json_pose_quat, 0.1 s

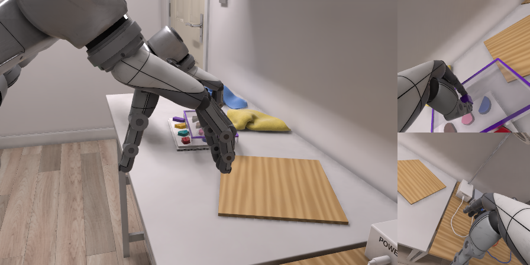R 503 -328 1023, 0 0 -100, 100 0 0, 104, tips 9 -10 133, 25 112 135, 7 113 135, -11 113 131. L 647 237 882, 5 -1 -100, -100 0 -5, 6, tips 16 -34 134, 17 -65 136, 7 -49 68, -11 -47 61. Base. Camera 469 -774 1235, 14 92 -37, 99 -14 2
{"right": {"position": [0.503, -0.328, 1.023], "rotation": [0.003, -0.705, -0.709, -0.001], "gripper": 0.104, "thumb": [0.009, -0.010, 0.133], "index": [0.025, 0.112, 0.135], "middle": [0.007, 0.113, 0.135], "ring": [-0.011, 0.113, 0.131]}, "left": {"position": [0.647, 0.237, 0.882], "rotation": [0.013, -0.707, 0.707, -0.020], "gripper": 0.006, "thumb": [0.016, -0.034, 0.134], "index": [0.017, -0.065, 0.136], "middle": [0.007, -0.049, 0.068], "ring": [-0.011, -0.047, 0.061]}, "base": [0.000, 0.000, 0.000]}

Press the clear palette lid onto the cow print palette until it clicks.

{"right": {"rotation": [0.002, -0.706, -0.709, -0.001]}, "left": {"position": [0.621, 0.279, 0.880], "rotation": [0.012, -0.719, 0.695, -0.014], "gripper": 0.000, "thumb": [0.018, -0.055, 0.127], "index": [0.020, -0.045, 0.128], "middle": [0.007, -0.048, 0.068]}}
